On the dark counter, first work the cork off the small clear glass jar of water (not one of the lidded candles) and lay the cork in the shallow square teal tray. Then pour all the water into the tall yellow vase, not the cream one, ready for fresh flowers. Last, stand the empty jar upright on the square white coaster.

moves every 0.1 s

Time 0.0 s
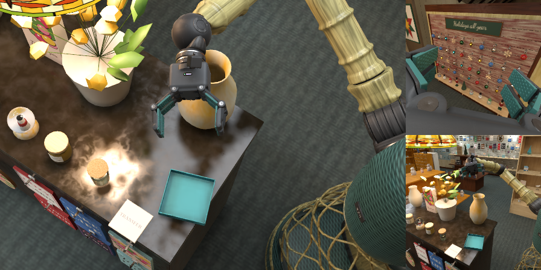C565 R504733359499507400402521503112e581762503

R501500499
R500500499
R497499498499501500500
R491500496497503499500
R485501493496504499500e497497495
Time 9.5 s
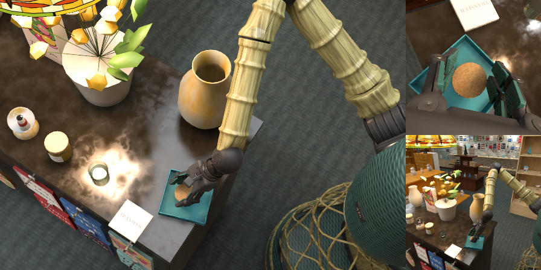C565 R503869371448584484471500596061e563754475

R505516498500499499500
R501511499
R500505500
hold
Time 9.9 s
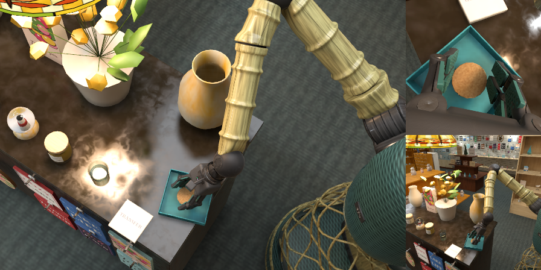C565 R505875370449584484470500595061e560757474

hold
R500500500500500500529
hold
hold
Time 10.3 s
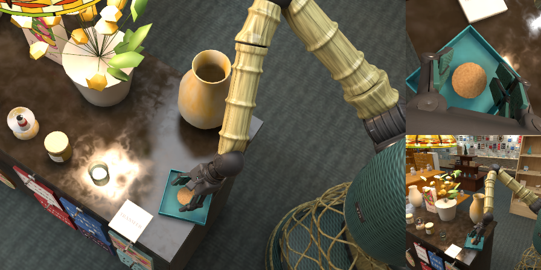C565 R505875370449584483470500595086e560757475

hold
R500498499
R500494499
R498487500500501501500
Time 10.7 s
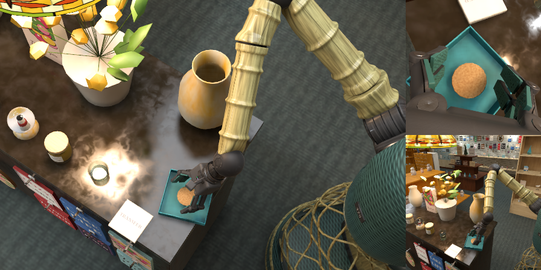C565 R505874370449584483470500595090e561756475

R494480501500502501500
R486475502500505501500
R475473504500508501500
R464475506500511502500
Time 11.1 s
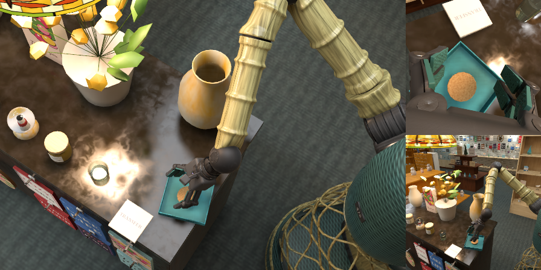C565 R499864372446583487477500597090e565751475

R455479508500513503500
R450483509500514503500
R448487510501515503500
R447492510500515503500
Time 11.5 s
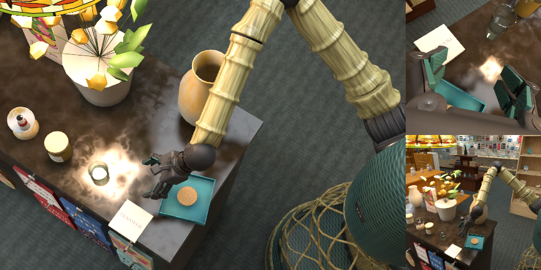C565 R478856377442581499498499600090e562750468

R446497509500515504500
R449502509500514504500
R456505508500512503500
R466505507501510503500
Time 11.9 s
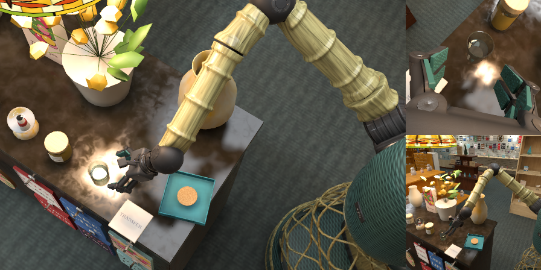C565 R456856382440579511519500598090e555753459

R478504504501506503500
R488503501500503502500
hold
R500500500
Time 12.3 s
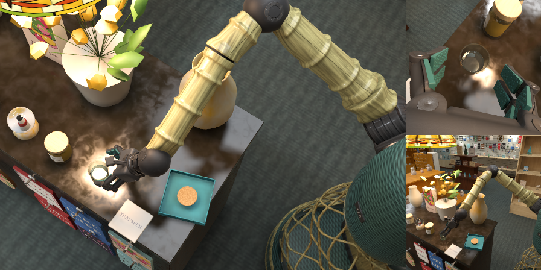C565 R449857383439578516525500597090e552755455

hold
hold
R499503500
R496508501
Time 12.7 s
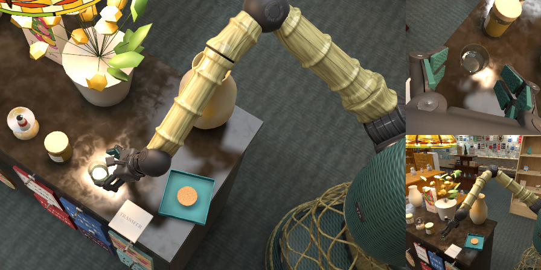C565 R449858383439578516525500597090e552755455

R492516502
R489521502
R488525502
R488526503
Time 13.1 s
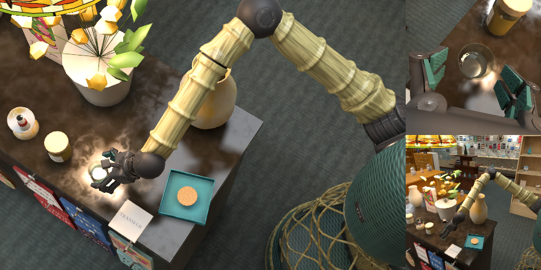C565 R444867384439578516525500597090e547760453

R490523503
R492517502
R495511501
R498505500
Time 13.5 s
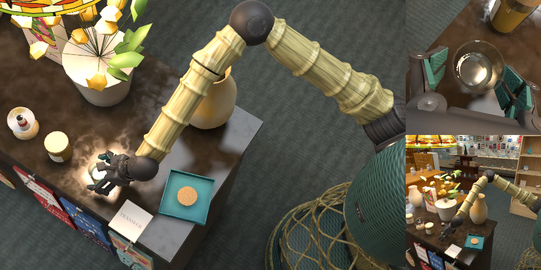C565 R441875386439578516525500597090e544766452

R499501500
R500500500
hold
hold
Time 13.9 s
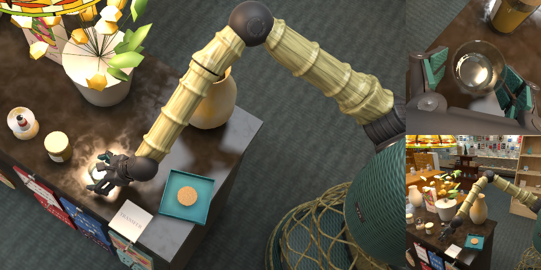C565 R440875386439578516525500597090e544766452

R500500500500500500460
R500499500500500500460
R501499500500500500460
R501500499500500500460
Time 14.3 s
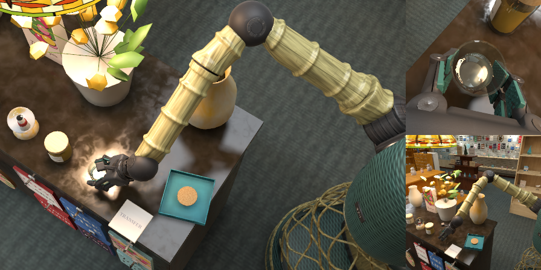C565 R440875386439578516525500597060e544766452

R500499499500500500490
R500495499500500500490
R501490500500500500490
R503481501500501500500
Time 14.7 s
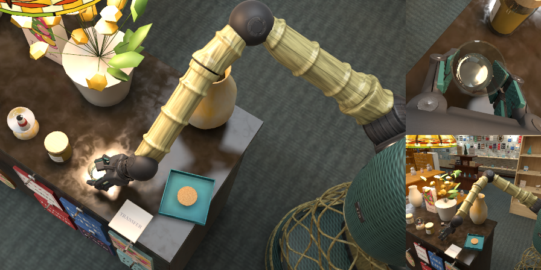C565 R440874386439578515525500597060e544765452

R506471502
R511462505500501500500
R516458508500502500500
R521454511501503500500
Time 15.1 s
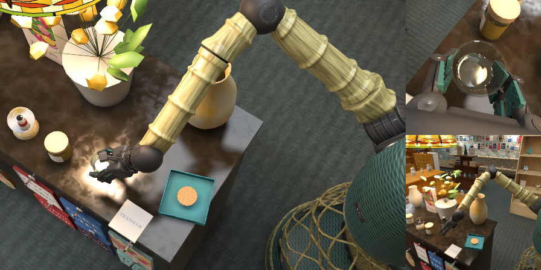C565 R444861387439578516526500597060e551757457

R525453513501504500500
R527454515500504500500
R529456516500504499500
R530456518500504499500
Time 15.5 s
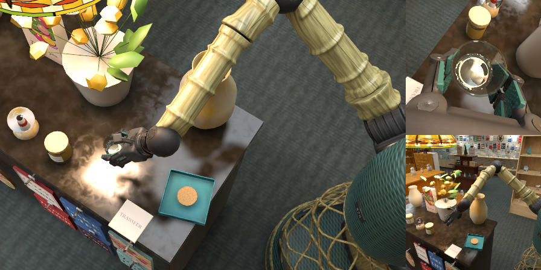C565 R457839394440577520532500595060e563747466

R531458519501503500500
R533460520501503500500
R534461521500504499500
R535462522500504499500
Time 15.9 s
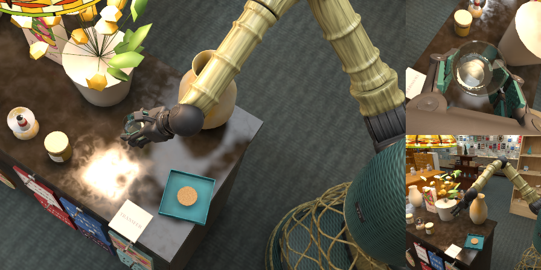C565 R469823401440577522535500594060e578739477

R535463523500504499500
R536465523500504499500
R537467523499504498500e530505534
R538470524497504496500e519527546
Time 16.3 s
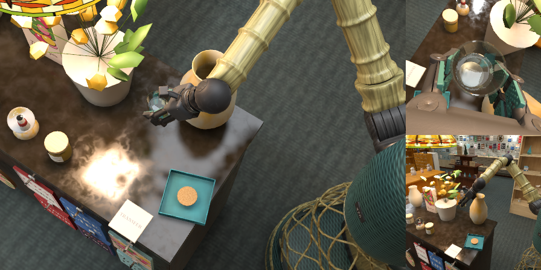C565 R488806412443578524541501591060e594738491

R539472527495504495500e511544554
R539476529493504494500e506553552
R541479529492504492500e505556547
R542483529492504491500e504558541
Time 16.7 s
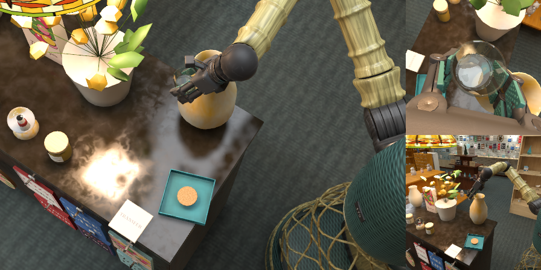C565 R503796422449584519545507589060e599760513

R542487530492504492500e508552535
R538493529493503492500e515540529
R533496525494502493500e516530522
R524499516495502495500e509525515
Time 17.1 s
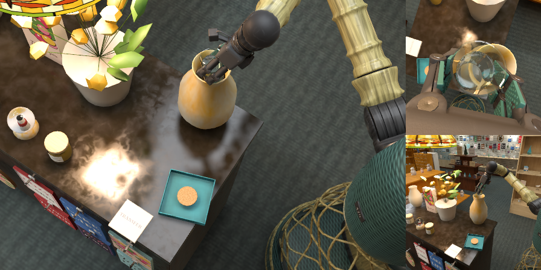C565 R523791435459591509550514586060e605779526

R515500509497502496500e501521509
R506501504
hold
hold
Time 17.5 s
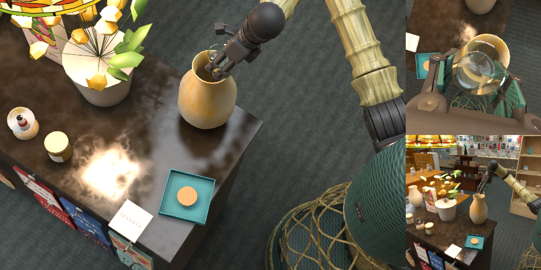C565 R527792438463593507552514584060e606785529

hold
R501499500
hold
R500499499498501499500
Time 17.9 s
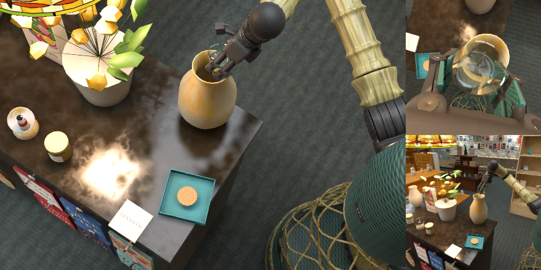C565 R527792438463593507552514584060e606785529

R500499498497502498500
R500499497495504496500
R500500496492506495500
R499500496489508493500
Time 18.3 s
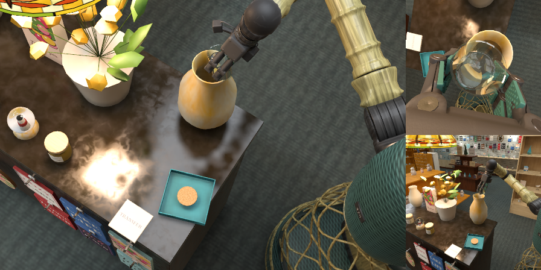C565 R527792437468595501558518580060e605785529

R499500496487509492500
R499501496487509493500
R498501497487509494500
R498501497486508494500
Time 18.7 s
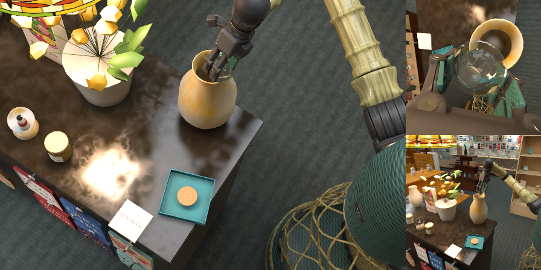C565 R526792436477596486570527566060e606788530

R498501497486508494500
R498502498487508495500
R498502498488508495500
R498502498488508496500
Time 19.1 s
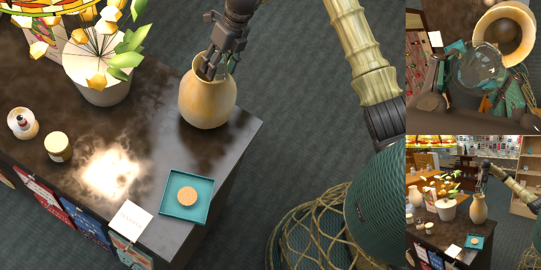C565 R525793435481593469580533550060e608794532

R498503497488507497500
R498505498488507497500
R497505498488507497500
R497504498487508498500
